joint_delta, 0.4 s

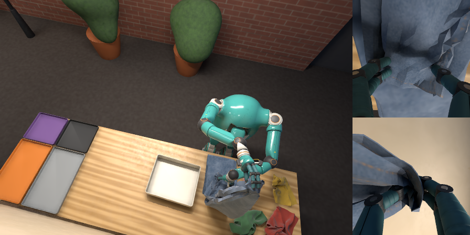R joints 121 44 -55 63 -147 41 -131, 674 -66 1614, 93 25 28, -29 1 96, 1, tips 0 -9 143, 12 9 148, -12 9 149. L joints 85 21 -69 71 -102 89 -25, 499 -16 881, 0 0 -100, 0 -100 0, 72, tips 0 45 145, 12 -44 147, -12 -44 146. Torso joints 483. Base. Camera 904 -411 2483, -48 -7 -87, -23 97 5

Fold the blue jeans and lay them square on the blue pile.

R500499500499498498501499t500523488i500477487m500476487 L497499498497498497499500t500500500i500500500m500500500 B500500500
